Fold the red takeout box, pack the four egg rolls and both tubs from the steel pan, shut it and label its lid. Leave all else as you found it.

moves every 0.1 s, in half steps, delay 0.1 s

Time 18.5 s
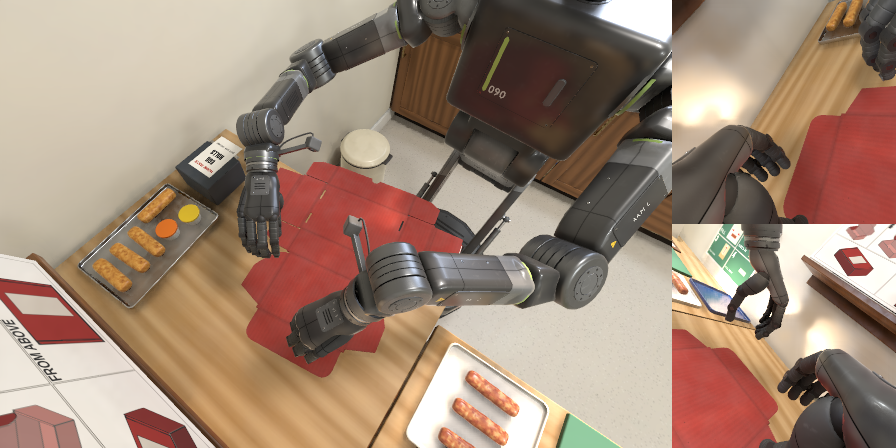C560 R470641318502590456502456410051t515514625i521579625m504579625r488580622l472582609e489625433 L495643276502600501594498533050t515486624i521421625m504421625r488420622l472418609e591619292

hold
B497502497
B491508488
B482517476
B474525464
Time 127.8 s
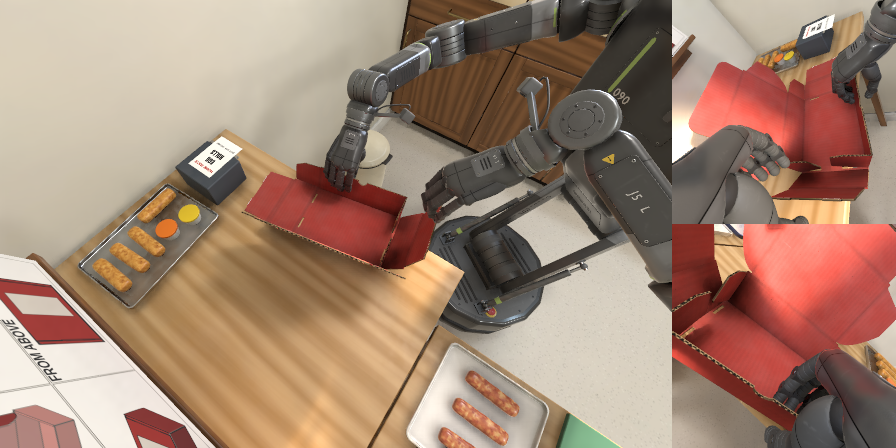C560 R510658365495599490458489410019t515527625i521562626m504561626r488561621l473564609e574621447 L554620326502600500600498505052t515487624i521420625m504420625r488420621l473417609e617590260

Rt500505500i500493500m500494500r500495500l500495500
Rt500505500i500493500m500494500r500495500l500495500
Rt500505500i500494500m500494500r500495500l500495500
Rt500506500r500495500l500495500
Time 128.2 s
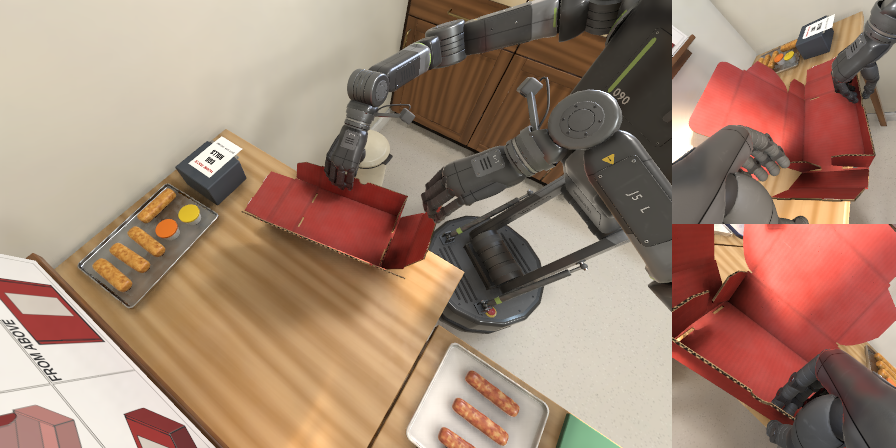C560 R510658365495599490458489410004t515534625i521553626m504553626r488554622l472557609e574621447 L554620326502600500600498505052t515487624i521420625m504420625r488420621l473417609e617590260

Rt500506500i500497499m500497499
Rt500503499i500496499r500496500l500496500
R506498497500502500500t501515494i499491496m500495497r500495500l500495500
R526498483500514500500t503526488i498485494m500492496
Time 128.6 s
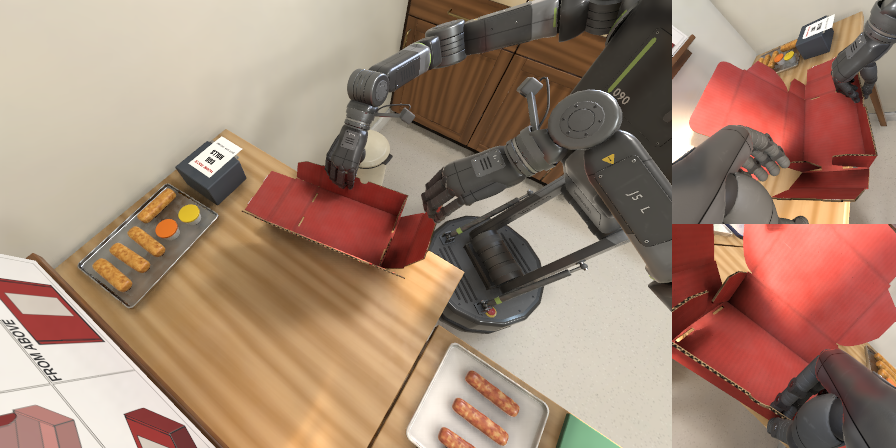C560 R510658365495599490458489410000t515536625i521550626m504551625r488550622l472551609e574621447 L554620326502600500600498505052t515487624i521420625m504420625r488420621l473417609e617590260

R549498469500528500500t504533484i498482491m501491495r501495498
R562496461500536500500r501494497
R562496459500538500500i501480491m501492496
R559496455500536500500r501497498
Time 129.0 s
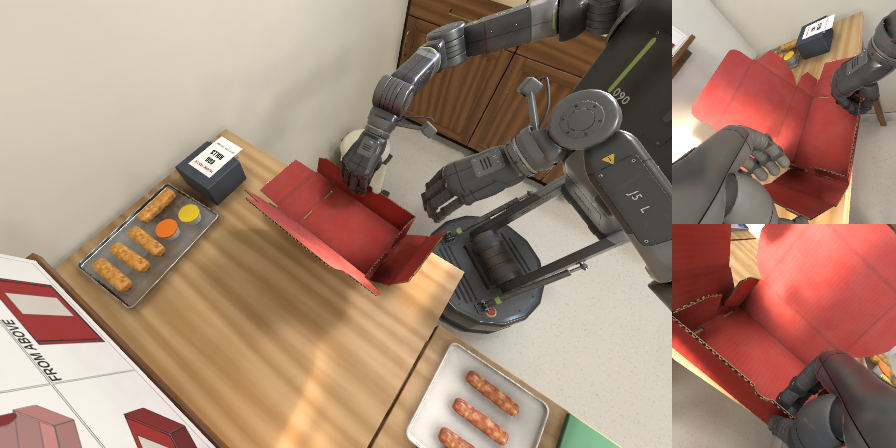C560 R519657359493599491441489420000t516538624i520551626m505550625r488547621l472549609e576624449 L554620326502600500600498505052t515487624i521420625m504420625r488420621l473417609e617590260

R555496454500536500500
R555496454500536500500
R551498457500534500500
R536498471500522500500
